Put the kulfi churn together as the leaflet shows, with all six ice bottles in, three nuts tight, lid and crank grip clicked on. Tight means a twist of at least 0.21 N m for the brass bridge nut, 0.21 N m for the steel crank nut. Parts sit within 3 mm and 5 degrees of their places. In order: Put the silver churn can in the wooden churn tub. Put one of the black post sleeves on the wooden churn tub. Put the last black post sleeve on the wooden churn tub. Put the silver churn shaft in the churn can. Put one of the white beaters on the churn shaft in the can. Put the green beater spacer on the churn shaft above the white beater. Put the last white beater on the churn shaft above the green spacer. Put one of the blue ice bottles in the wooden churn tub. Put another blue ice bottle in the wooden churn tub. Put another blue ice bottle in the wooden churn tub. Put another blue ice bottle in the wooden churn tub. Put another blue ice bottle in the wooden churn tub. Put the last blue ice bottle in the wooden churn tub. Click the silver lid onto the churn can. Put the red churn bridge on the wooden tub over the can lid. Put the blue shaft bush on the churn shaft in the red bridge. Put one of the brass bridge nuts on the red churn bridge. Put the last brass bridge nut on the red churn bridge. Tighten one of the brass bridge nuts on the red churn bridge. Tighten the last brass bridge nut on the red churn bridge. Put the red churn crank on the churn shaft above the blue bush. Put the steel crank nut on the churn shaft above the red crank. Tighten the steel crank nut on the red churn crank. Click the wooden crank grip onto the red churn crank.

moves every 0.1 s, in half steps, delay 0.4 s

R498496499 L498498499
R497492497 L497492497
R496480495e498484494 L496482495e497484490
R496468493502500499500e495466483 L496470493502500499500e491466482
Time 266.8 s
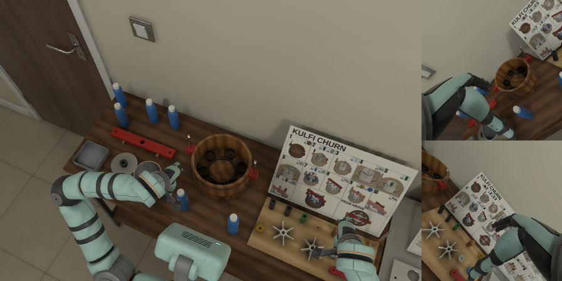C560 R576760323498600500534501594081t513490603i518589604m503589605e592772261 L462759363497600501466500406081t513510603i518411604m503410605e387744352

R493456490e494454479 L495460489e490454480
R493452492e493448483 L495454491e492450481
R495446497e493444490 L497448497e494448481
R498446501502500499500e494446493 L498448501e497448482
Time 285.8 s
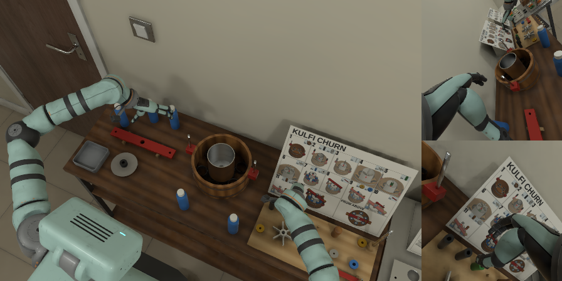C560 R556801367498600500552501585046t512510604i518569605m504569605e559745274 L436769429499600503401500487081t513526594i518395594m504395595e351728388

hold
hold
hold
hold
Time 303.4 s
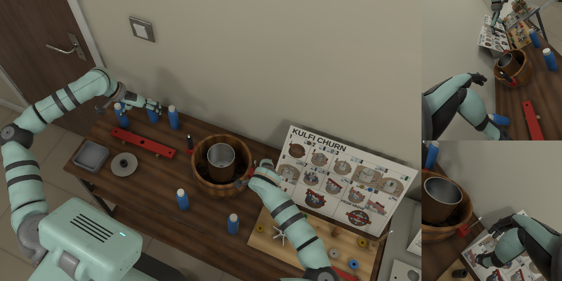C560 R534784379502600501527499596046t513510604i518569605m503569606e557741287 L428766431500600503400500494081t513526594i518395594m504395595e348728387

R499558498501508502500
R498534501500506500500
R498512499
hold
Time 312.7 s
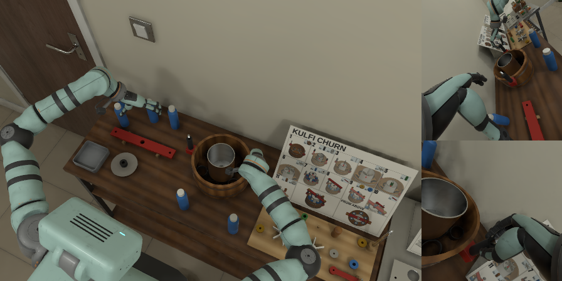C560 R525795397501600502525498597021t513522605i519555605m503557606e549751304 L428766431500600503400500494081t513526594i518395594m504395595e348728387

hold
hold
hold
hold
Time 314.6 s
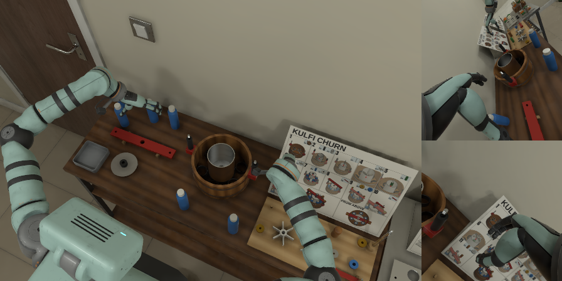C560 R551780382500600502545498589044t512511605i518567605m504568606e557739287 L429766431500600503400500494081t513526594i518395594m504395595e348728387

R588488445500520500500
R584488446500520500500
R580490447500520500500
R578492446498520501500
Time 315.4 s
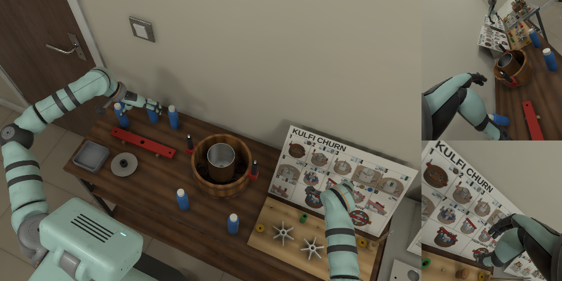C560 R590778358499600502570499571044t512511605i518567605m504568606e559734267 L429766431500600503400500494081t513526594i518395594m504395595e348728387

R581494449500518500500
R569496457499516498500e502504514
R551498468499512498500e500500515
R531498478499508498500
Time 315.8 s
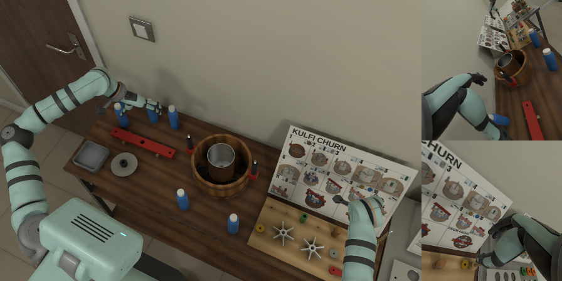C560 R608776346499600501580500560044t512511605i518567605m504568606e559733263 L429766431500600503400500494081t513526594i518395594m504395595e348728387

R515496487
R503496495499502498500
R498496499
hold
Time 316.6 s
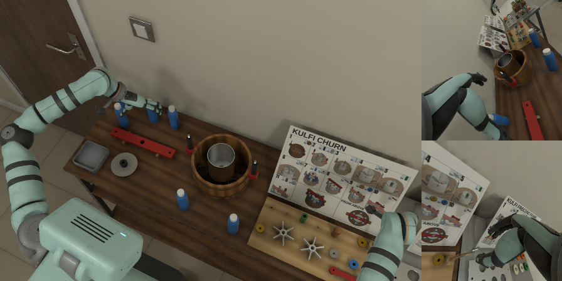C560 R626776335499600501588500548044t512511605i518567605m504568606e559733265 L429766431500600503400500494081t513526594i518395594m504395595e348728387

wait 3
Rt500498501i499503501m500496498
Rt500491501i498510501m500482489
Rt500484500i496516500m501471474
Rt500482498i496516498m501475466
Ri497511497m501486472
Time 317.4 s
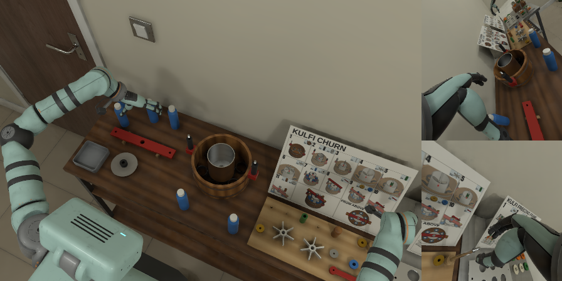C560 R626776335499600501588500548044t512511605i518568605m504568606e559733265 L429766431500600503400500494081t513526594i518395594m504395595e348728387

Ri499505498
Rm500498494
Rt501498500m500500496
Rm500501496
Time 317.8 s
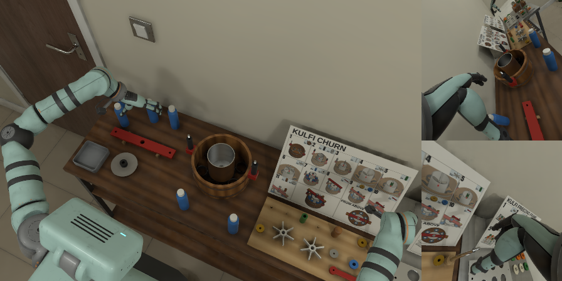C560 R626776335499600501588500548055t512494605i514585605m505538575e559733265 L429766431500600503400500494081t513526594i518395594m504395595e348728387

Rt500499500
R498498499t500503501i500498500
R498516499t500508501i500492500
R498538499t500512501i500489500
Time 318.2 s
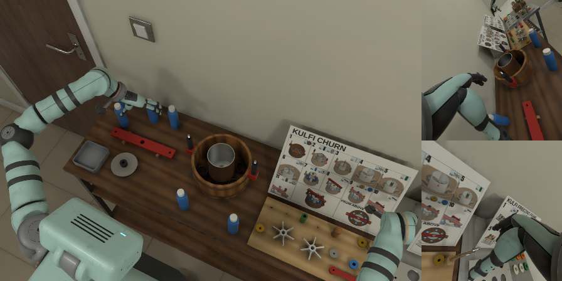C560 R626776335499600501588500548058t513490603i513585605m505536565e559733265 L429766431500600503400500494081t513526594i518395594m504395595e348728387

R497548497t500512500
R496550495t500511500i500492499
R496542495t500512500i500489500
R496528495t500513500i500488500
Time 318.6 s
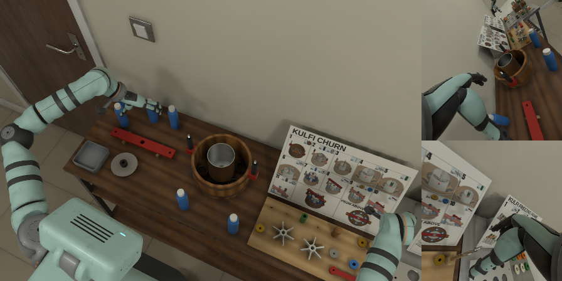C560 R626780335499600501588500548051t513495605i513579606m505537563e559734265 L429766431500600503400500494081t513526594i518395594m504395595e348728387

R497512497t500511500i500489500
R498500499t500510500i500495500
Rt500498500
Rt500503499i500493499m501500499
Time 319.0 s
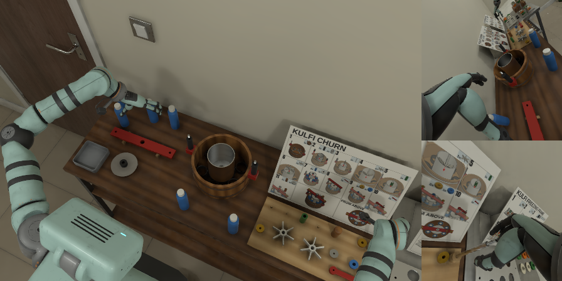C560 R626790335499600501588500548030t513509605i513567605m505537562e559737265 L429766431500600503400500494081t513526594i518395594m504395595e348728387

Rt500503500i500498500m501500500
Ri500495500
Rt500504500i500496500
Rt500505500
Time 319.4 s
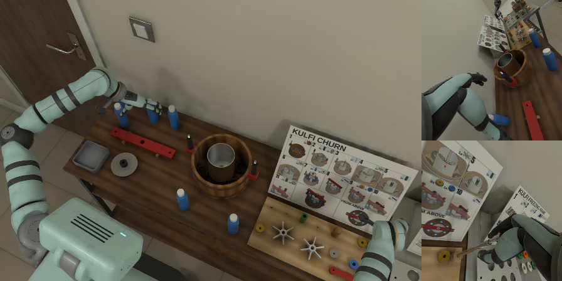C560 R626791335499600501588500548019t513517605i513560606m505537562e559738264 L429766431500600503400500494081t513526594i518395594m504395595e348728387

Ri500495500
Rt500504500i500496500
Rt499504500i500496500
Rt499504500i500495500
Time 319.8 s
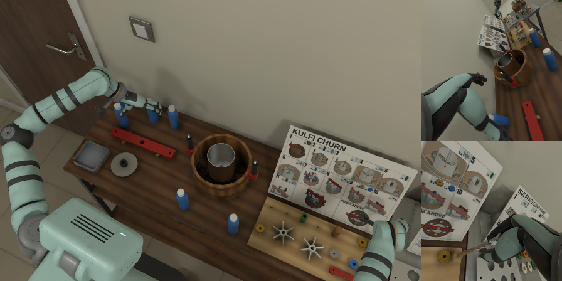C560 R626791335499600501588500548011t513521604i513554605m506537562e559738264 L429766431500600503400500494081t513526594i518395594m504395595e348728387

Rt500505500i501495500
Rt500505500i501495500
Rt501503499i501496499
Rt501508497i501492496m500500498
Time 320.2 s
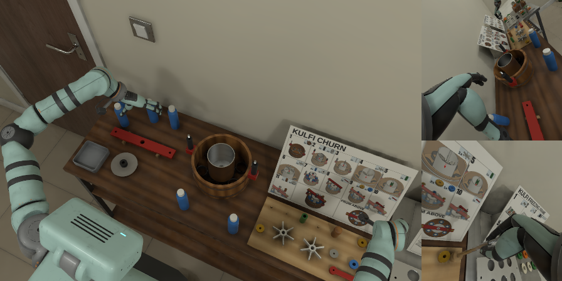C560 R626791335499600501588500548004t513526605i513549605m506537562e559738264 L429766431500600503400500494081t513526594i518395594m504395595e348728387

Rt501513495i502487494m500500497
Rt501514495
Ri502487495m500500497
hold
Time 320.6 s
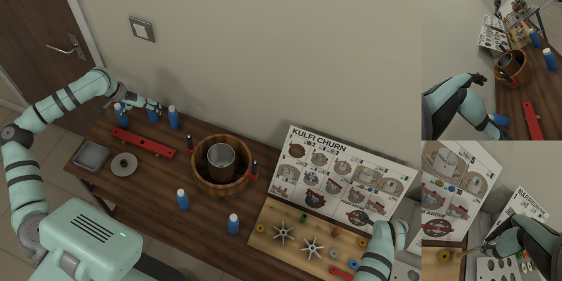C560 R626791335499600501588500548001t513528605i514547606m506537562e559738264 L429766431500600503400500494081t513526594i518395594m504395595e348728387

Rm500500497
hold
R498488499
R496472499m500500497
R496456499t501511497i502489496
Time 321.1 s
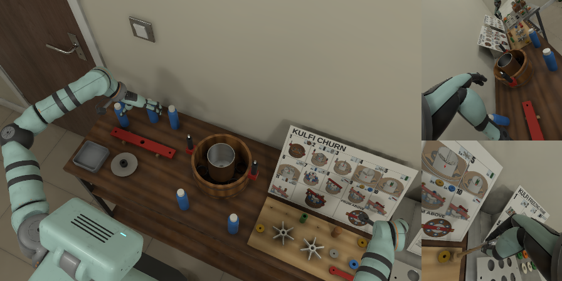C560 R626791335499600501588500548000t513529604i514546605m506537558e559738264 L429766431500600503400500494081t513526594i518395594m504395595e348728387

R500442500t501507498i501493498
R496432501501498502500t501508498i502491497m500501498
R489424505500494500500t501510497i502490496
R479420513500490500500t501512496i502488495
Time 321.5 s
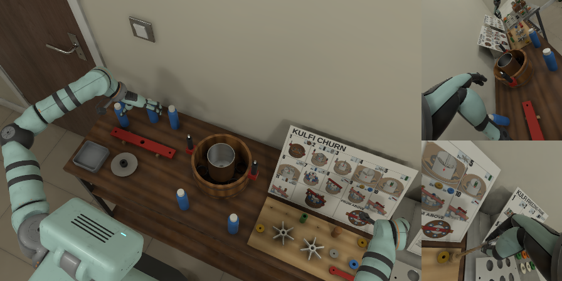C560 R626788335499600501588500548000t513529604i514546605m506537555e559737264 L429766431499600503400500494081t513526594i518395594m504395595e348728387

R459416523500484500500t502513496i502488495
R441422532498480501500t502514495i502487495
R425438537500480500500
R416454541500482500500
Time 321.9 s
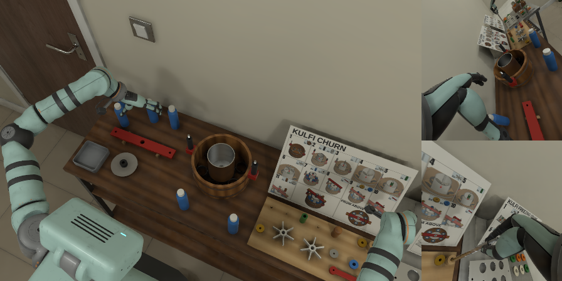C560 R625774336499600501586500551001t513528604i514546605m506538553e559733264 L429766431499600503400500494081t513526594i518395594m504395595e348728387

R412470547500482500500
R408480550501482502500
R410480549501484502500
R410476547501484502500
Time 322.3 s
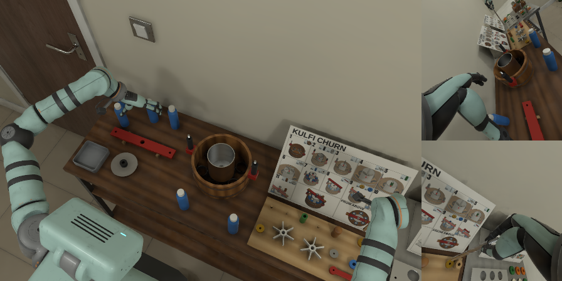C560 R609758345500600501577500564000t513529604i514546606m506538553e558727264 L429766431500600503400500494081t513526594i518395594m504395595e348728387

R410476547501482502500e499494532
R410476549501482502500e497492540
R410474549500484500500
R408476550500484500500
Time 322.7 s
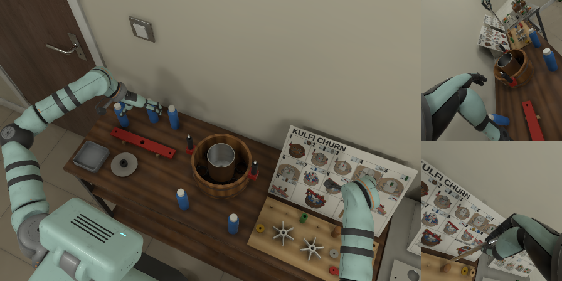C560 R592755355499600501570500572000t513529604i514546606m506538553e558726266 L429766431499600503400500494081t513526594i518395594m504395595e348728387

R406476549501484502500
R406478549501482502500
R408476548500482500500
R406474549500484500500
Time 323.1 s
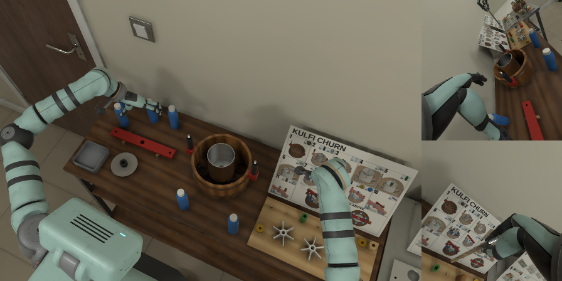C560 R573750366499600501560500580000t513529604i514546606m506538553e558725273 L429766431500600503400500494081t513526594i518395594m504395595e348728387

R408472548500484500500
R410474547501484502500
R410474547501484502500
R410476547502482499500
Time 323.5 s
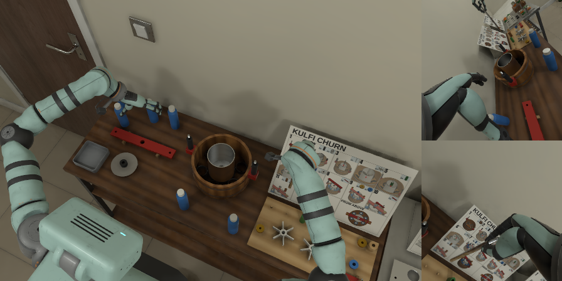C560 R552745377499600500549500587000t513529604i514546606m506538553e556724285 L429766431499600503400500494081t513526594i518395594m504395595e348728387

R412478549502482499500
R415480550501484502500
R414482548501484502500
R414490548502482499500
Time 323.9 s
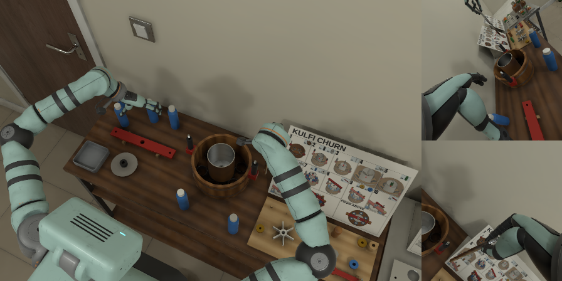C560 R532740389499600500538501593000t513529604i514546606m506538553e550721300 L428766431500600503400500494081t513526594i518395594m504395595e348728387

R416504548502478499500t503512496i502486494
R428526540502476499500
R448552530502478501500
R470562517502482501500
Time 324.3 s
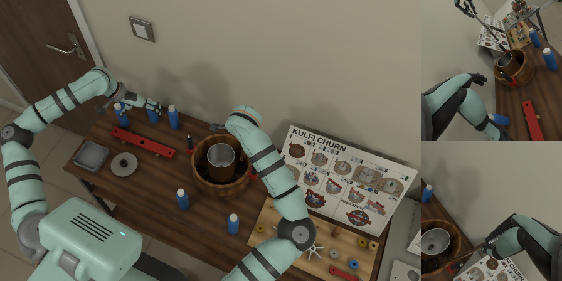C560 R513737400499600499525501597000t513529604i514546606m506538553e540718314 L428766431500600503400500494081t513526594i518395594m504395595e348728387

R487552506502488501500
R496534499
R499514496500498500500
R499500496500498500500
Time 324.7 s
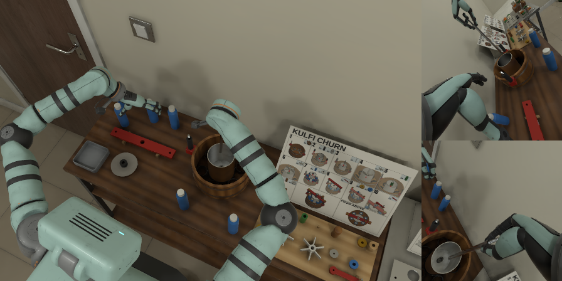C560 R498746409499600499509501600000t514529604i515546605m506538553e532723324 L428766431500600503400500494081t513526594i518395594m504395595e348728387

hold
hold
hold
hold
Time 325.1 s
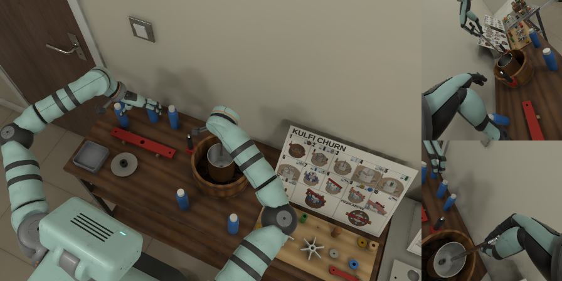C560 R497752410499600499504501600000t514529604i515546605m506538553e532728325 L428766431500600503400500494081t513526594i518395594m504395595e348728387

R505496494
R505496494
R503496495
hold
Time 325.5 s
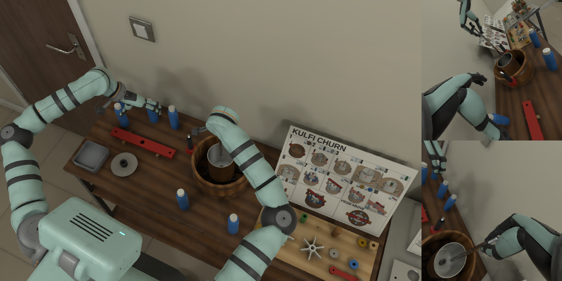C560 R497752410499600500504500600000t514529604i515546605m506538553e532728325 L428766431500600503400500494081t513526594i518395594m504395595e348728387

hold
R501512496
R501530496502500499500
R501548496
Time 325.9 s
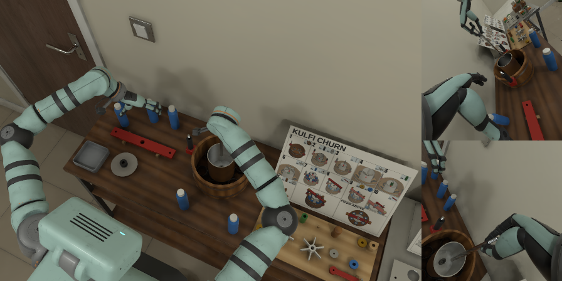C560 R497752410499600500504500600000t514529604i515546605m506538553e533729324 L428766431500600503400500494081t513526594i518395594m504395595e348728387

R499560496
R498568499502500501500
R498570501504500501500
R499562498
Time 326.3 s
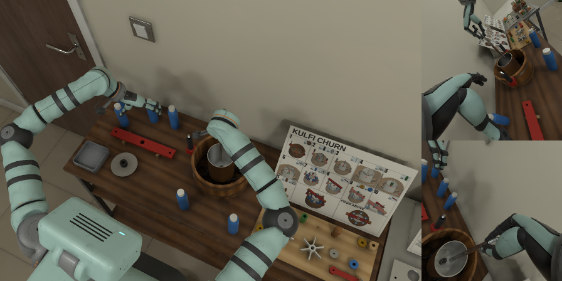C560 R497757410499600500504500600000t514529604i515546605m506538553e533731324 L428766431500600503400500494081t513526594i518395594m504395595e348728387

R501552496502500499500
R499536498
R498522499
R499510498
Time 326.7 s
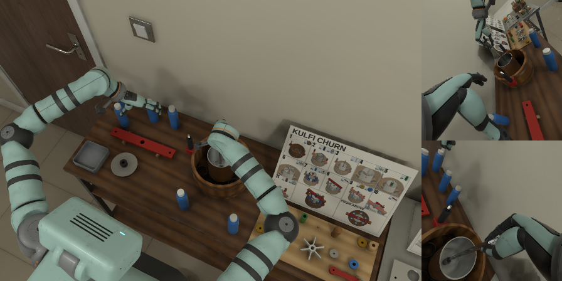C560 R497773410499600502504498600000t514529604i515546605m506538553e535740323 L428766431500600503400500494081t513526594i518395594m504395595e348728387

hold
hold
hold
hold
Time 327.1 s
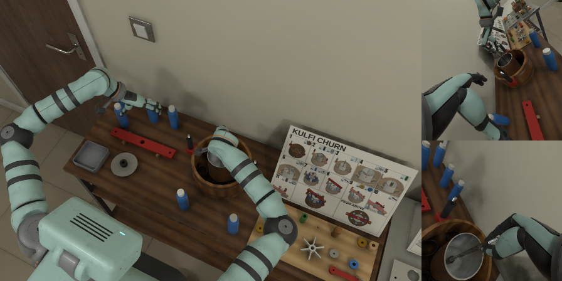C560 R497781411499600502504498600000t514529604i515546605m506538553e535745323 L428766431500600503400500494081t513526594i518395594m504395595e348728387

R501498498
R503502497
R503504497
R503506497
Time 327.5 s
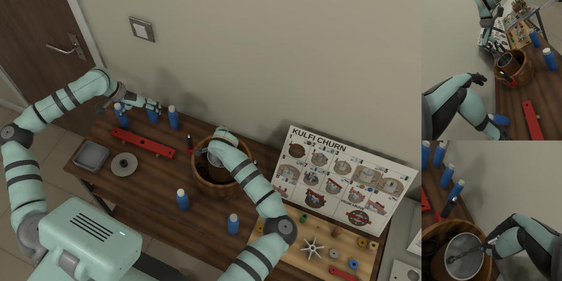C560 R497781411499600503504497600000t514529604i515546605m506538553e535746323 L428766431500600503400500494081t513526594i518395594m504395595e348728387

R503508497
R503508495
R503506495
R501504498
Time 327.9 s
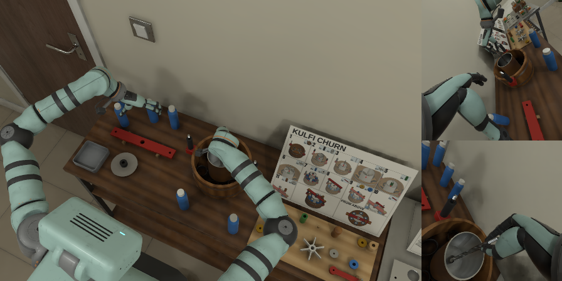C560 R497782411499600503504497600000t514529604i515546605m506538553e535746322 L428766431500600503400500494081t513526594i518395594m504395595e348728387

R501504498
R501506496
R499506496
R499504496
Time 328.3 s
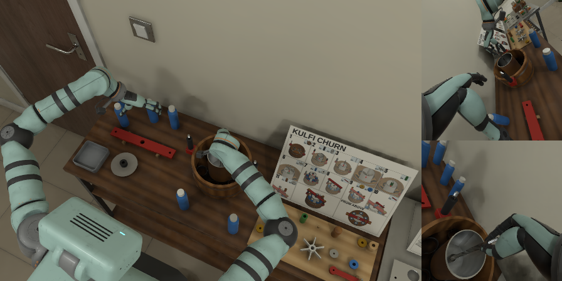C560 R498785411499600503504497600000t514529604i515546605m506538553e535748322 L428766431500600503400500494081t513526594i518395594m504395595e348728387

R499506496
R499506496502500499500
R499508496
R499506496
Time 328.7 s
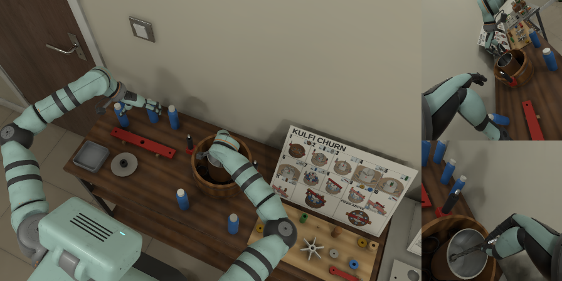C560 R498787411499600503504497600000t514529604i515546605m506538553e535749322 L428766431500600503400500494081t513526594i518395594m504395595e348728387

R501496498
hold
hold
hold
